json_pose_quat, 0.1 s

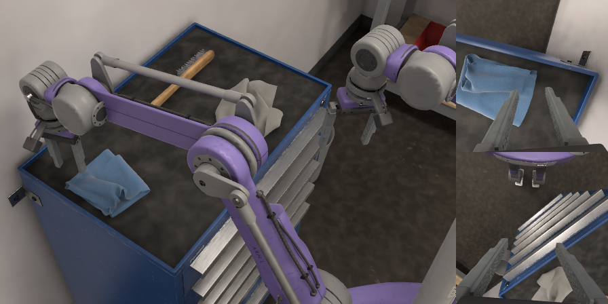R 286 32 1138, 4 4 -100, 0 100 4, 80. L 414 599 1019, 0 0 -100, 43 90 0, 44. Camera -391 416 1974, 63 -13 -77, -18 -98 2
{"right": {"position": [0.286, 0.032, 1.138], "rotation": [0.018, 0.000, 1.000, 0.021], "gripper": 0.080}, "left": {"position": [0.414, 0.599, 1.019], "rotation": [0.001, -0.222, -0.975, 0.001], "gripper": 0.044}}

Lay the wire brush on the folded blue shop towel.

{"left": {"position": [0.424, 0.588, 1.023], "rotation": [-0.005, -0.231, -0.973, -0.002]}}
